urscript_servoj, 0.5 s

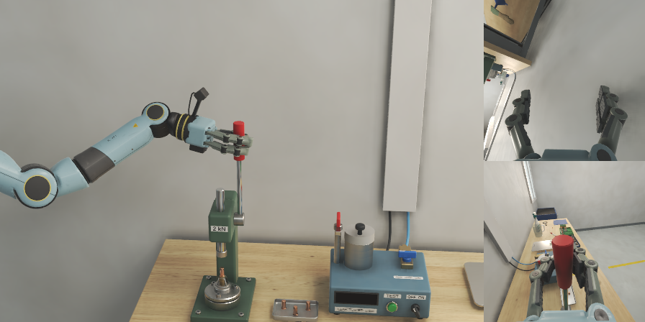R joints 48 23 66 -40 -56 -130, 699 -627 429, 56 -81 -18, -82 -57 1, 12. L joints -49 -10 141 23 -41 -22, 289 171 160, 81 -21 -54, 11 97 -21, 104. Torso joints 645. Camera -385 -1980 1084, 57 73 -37, 78 -62 -1
servoj([0.8444, 0.4077, 1.1444, -0.6910, -0.9766, -2.2772]) # right
rq_move(226) # right
servoj([-0.8525, -0.1817, 2.4668, 0.3963, -0.7080, -0.3755]) # left
rq_move(0) # left
set_torso([0.645])

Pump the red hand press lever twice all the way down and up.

servoj([0.6704, 0.6170, 1.3296, -0.3545, -0.9893, -1.9801]) # right
rq_move(254) # right
servoj([-0.8582, -0.1745, 2.4686, 0.4003, -0.7018, -0.3726]) # left
